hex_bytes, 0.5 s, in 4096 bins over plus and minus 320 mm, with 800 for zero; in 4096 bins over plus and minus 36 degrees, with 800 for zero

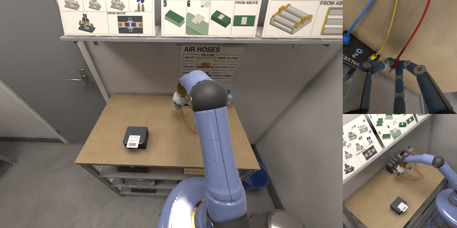R 39 594 623, -13 95 27, -95 -4 -32, 7, tips 0 -24 146, 5 1 147, -6 1 147. Base. Camera 695, 0 73 68, 100 0 0

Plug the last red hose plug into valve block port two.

85162D8D996B7C8C5DEB58007FD7FE8068038037F5806804800800800
